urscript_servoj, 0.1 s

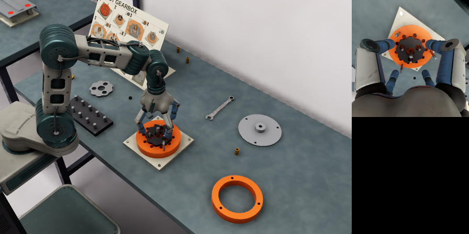R joints 71 -39 7 115 0 58 -106, 396 -331 978, 0 0 -100, 27 96 0, 105, tips 0 -62 158, 61 0 157, 0 62 157, -61 0 157. Torso joints 591. Base. Camera -260 -983 1966, 52 45 -72, 66 -75 0
servoj([1.2322, -0.6723, 0.1206, 2.0015, -0.0054, 1.0158, -1.8542])
rq_move(89)
set_thumb([0.000, -0.062, 0.158])
set_index([0.061, 0.000, 0.157])
set_middle([0.000, 0.062, 0.157])
set_ring([-0.061, 0.000, 0.157])
set_torso([0.591])
set_base([0.000, 0.000, 0.0000])

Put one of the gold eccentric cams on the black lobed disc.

servoj([1.2285, -0.6675, 0.1134, 1.9880, -0.0067, 1.0402, -1.8547])
rq_move(90)
set_middle([0.000, 0.061, 0.157])
